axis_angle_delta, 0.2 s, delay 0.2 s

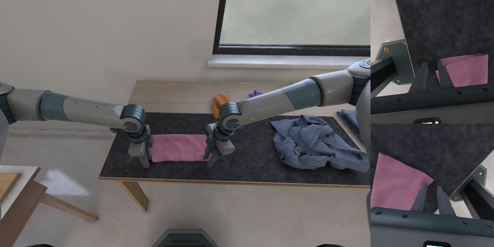R 451 -99 32, -9 18 -98, -93 -36 2, 28. L 450 165 28, -6 0 -100, 100 -3 -6, 28. Base. Head 0 49. Camera 134 0 641, 66 0 -75, 0 -100 0

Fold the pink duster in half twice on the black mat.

right position: 0.6 -0.6 3.6; rotation: -0.23 -0.24 0.94 17.7
left position: 0.2 0.2 3.1; rotation: -0.01 -1.00 0.00 2.9
base: 0.0 0.0 0.0
